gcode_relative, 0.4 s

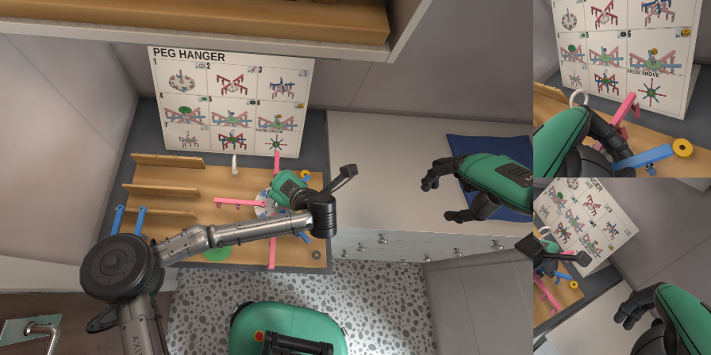R 452 -68 347, -1 -1 -100, 87 50 -2, 40, tips 15 19 124, 23 74 125, 7 74 125, -10 41 66, -22 39 60. L 518 158 112, 25 -19 -95, -55 -84 2, 6, tips 14 -34 124, 20 -55 125, 7 -56 124, -10 -43 56, -22 -42 51. Base. Camera 256 215 747, 40 2 -92, 18 -98 6

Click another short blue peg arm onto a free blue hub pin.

T1 G91 G1 X0.0 Y0.0 Z0.0 A0.0 B0.0 C0.0 S39.8
T2 G91 G1 X1.7 Y-0.1 Z2.3 A9.0 B10.4 C0.9 S0.0
T2 M100 (thumb) 0.8 -1.3 -0.1
T2 M100 (index) 0.3 1.0 -0.6
